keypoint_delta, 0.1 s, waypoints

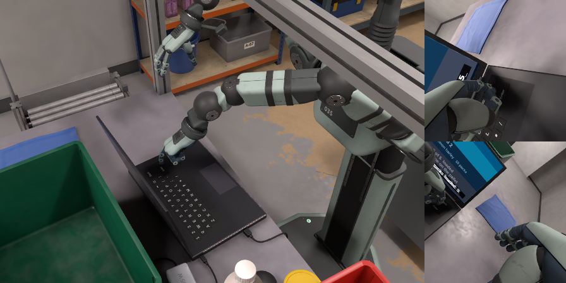R -95 676 976, 0 100 0, -87 0 -49, 81, tips 13 -10 103, 18 89 104, 3 90 105, -11 90 102. L -85 838 782, 14 99 2, 98 -14 16, 0, tips 28 -65 79, 24 -92 101, 4 -34 54, -9 -32 49. Camera 1932, 0 70 71, 100 0 0

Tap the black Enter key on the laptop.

R500500500500500499500500499 L501506499498500501498500501t500499500i501499500m500501500r500501501
